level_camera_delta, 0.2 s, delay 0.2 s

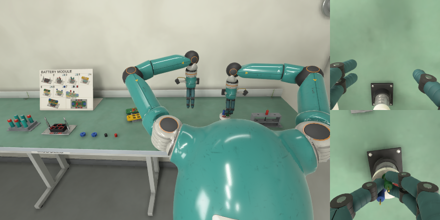R 323 531 845, 0 100 -2, -16 -2 -99, 1, tips 0 -8 145, 12 8 146, -12 10 146. L 118 468 871, 0 100 0, 15 0 99, 85, tips 0 52 146, 12 -50 146, -12 -50 146. Camera 645, -3 51 86, 100 5 0

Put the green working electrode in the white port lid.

R500501500500500500508t500495500i500505501m500505501 L500500500500500500501t500500500i500500500m500500500
